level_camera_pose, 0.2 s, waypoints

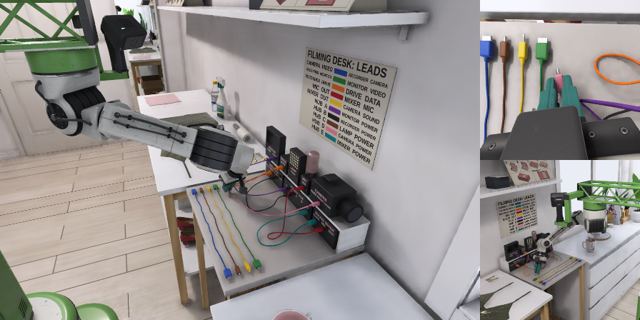R -57 660 971, -28 87 42, 83 0 56, 11. Base. Camera 1492, 0 48 88, 100 1 0
R486665493472587542583500556011 B500500500

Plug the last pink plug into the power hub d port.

R486660491475587543587500550000
